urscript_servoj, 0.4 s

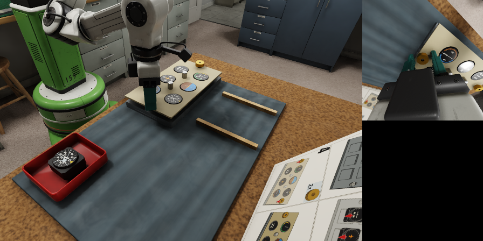R joints 80 41 -74 107 43 -114 150, 731 -279 61, -1 0 -100, -64 77 1, 44. Torso joints 475. Camera 1037 -670 421, -35 66 -66, 87 50 4
servoj([1.3965, 0.7135, -1.2904, 1.8652, 0.7557, -1.9811, 2.6103])
rq_move(135)
set_torso([0.475])

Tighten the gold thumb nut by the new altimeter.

servoj([1.3951, 0.7139, -1.2900, 1.8620, 0.7564, -1.9799, 2.6089])
rq_move(154)
